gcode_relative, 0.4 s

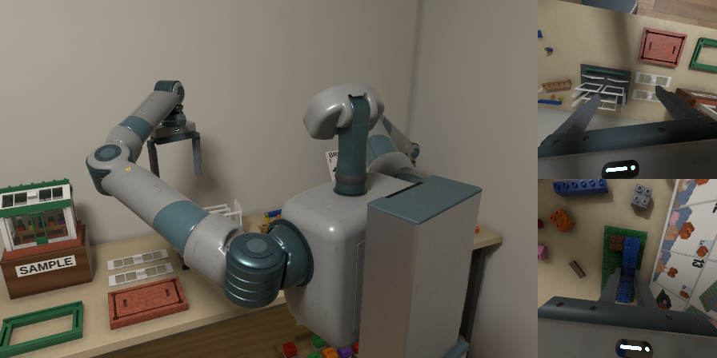R 393 -739 839, 0 0 -100, 96 -29 0, 31. L 668 82 1123, 0 0 -100, 0 100 0, 128. Base. Camera -455 619 1561, 73 -59 -35, -63 -78 -2

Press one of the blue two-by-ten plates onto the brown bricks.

T1 G91 G1 X0.0 Y-0.5 Z-0.5 A-0.1 B0.0 C-0.5 S45.8
